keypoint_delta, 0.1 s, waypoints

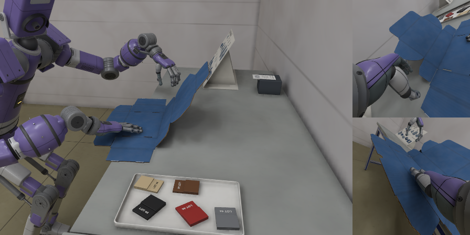R -219 558 971, 21 96 16, 75 -26 61, 30, tips 56 104 74, 27 144 96, 4 153 101, -18 144 99. L -41 418 1306, 11 99 -10, -77 15 62, 61, tips 15 -9 124, 21 -85 125, 4 -85 125, -13 -85 122. Base. Camera 1300, 0 41 91, 100 -1 0

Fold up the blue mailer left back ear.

R504508499498498504477509486t500500500i500500500m498483516r500500499 L509505483502499496502501512t500499500i500500500m500500500r500500500 B501500500
